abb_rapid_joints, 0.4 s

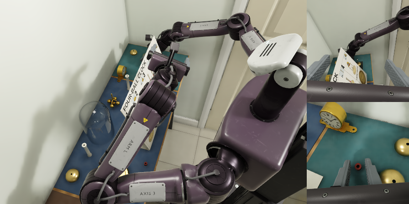R joints 90 45 -115 65 -25 23 -100, 704 -254 28, 47 48 -74, 71 -70 0, 28. L joints 87 43 -42 132 -64 -3 -77, 401 -46 423, 42 -83 -36, -90 -34 -27, 110. Torso joints 680. Base. Camera 84 476 1017, 34 -45 -82, -80 -60 0
T_ROB_R: MoveAbsJ [89.8,45.1,-115.2,65.3,-24.7,22.8,-100.4], vmax, fine, tool0;
T_ROB_R: g_MoveTo 27.7;
T_ROB_L: MoveAbsJ [86.7,43.3,-41.6,132.5,-64.4,-3.1,-76.6], vmax, fine, tool0;
T_ROB_L: g_MoveTo 110.0;
Set_torso [679.7];
Set_base [0.0,0.0,0.0];

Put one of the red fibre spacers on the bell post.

T_ROB_R: MoveAbsJ [87.9,43.8,-115.0,63.2,-23.3,23.1,-100.6], vmax, fine, tool0;
T_ROB_R: g_MoveTo 6.7;
